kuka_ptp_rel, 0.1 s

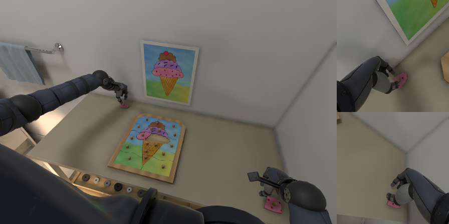R joints -28 40 25 120 37 -64 15, 384 -451 73, 0 1 -100, 98 -20 0, 11, tips 15 28 125, 15 65 126, 6 43 74, -10 40 66, -21 39 59. L joints 55 25 -54 51 48 -47 11, 722 241 48, 0 0 -100, -98 17 0, 11, tips 15 -28 124, 15 -66 126, 6 -43 74, -10 -40 66, -21 -39 59. Torso joints 757. Base. Camera 62 -170 656, 71 16 -68, 25 -97 4

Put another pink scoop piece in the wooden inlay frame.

R: PTP_REL {A1 0.21, A2 -0.88, A3 1.15, A4 -0.60, A5 -1.89, A6 -1.04, A7 2.27}
R: GRIP(11.3)
L: GRIP(11.4)
